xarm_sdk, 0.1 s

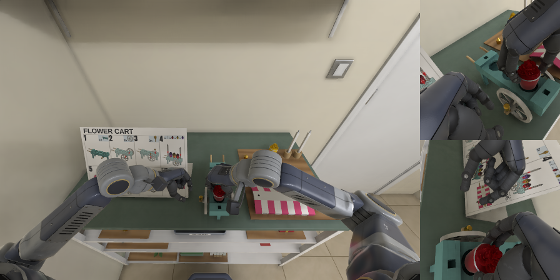R 388 -31 130, 7 -5 -100, 54 84 0, 37, tips 16 17 125, 23 70 125, 6 69 125, -10 43 56, -22 42 51. L 374 82 137, -18 -36 -91, -90 43 0, 14, tips 15 -26 124, 15 -68 126, 7 -44 74, -10 -40 66, -22 -40 59. Base. Head 0 41. Camera 117 0 608, 75 0 -66, 0 -100 0
right.set_servo_cartesian([387.6, -30.9, 130.2, -180.0, 4.9, 147.1])
right.set_gripper_position(329)
right.move_thumb(15.6, 17.3, 124.7)
right.move_index(23.5, 69.7, 125.5)
right.move_middle(6.1, 69.1, 125.4)
right.move_ring(-9.8, 43.2, 56.0)
right.move_little(-21.8, 41.7, 50.7)
left.set_servo_cartesian([373.9, 81.5, 137.1, 180.0, -23.9, -115.7])
left.set_gripper_position(126)
left.move_thumb(15.3, -26.4, 124.2)
left.move_index(15.5, -67.7, 125.7)
left.move_middle(6.5, -43.6, 73.9)
left.move_ring(-9.8, -40.0, 65.8)
left.move_little(-21.7, -39.6, 59.3)
base.move(0.0, 0.0, 0.0)
head.move(0.0, 41.3)

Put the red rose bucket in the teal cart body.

right.set_servo_cartesian([388.7, -31.7, 125.8, -180.2, 5.3, 147.1])
right.set_gripper_position(197)
right.move_thumb(16.1, 29.1, 122.8)
right.move_index(22.6, 63.2, 124.1)
right.move_middle(6.1, 63.4, 123.9)
right.move_ring(-10.0, 42.6, 55.7)
right.move_little(-21.4, 41.7, 50.6)
left.set_servo_cartesian([373.9, 81.4, 137.1, 179.9, -23.8, -115.7])
left.set_gripper_position(129)
left.move_thumb(15.4, -26.3, 124.3)
left.move_index(15.3, -67.6, 125.6)
left.move_middle(5.7, -43.7, 74.1)
left.move_ring(-9.9, -40.0, 65.8)
left.move_little(-21.7, -39.6, 59.4)
base.move(0.0, 0.1, 0.0)
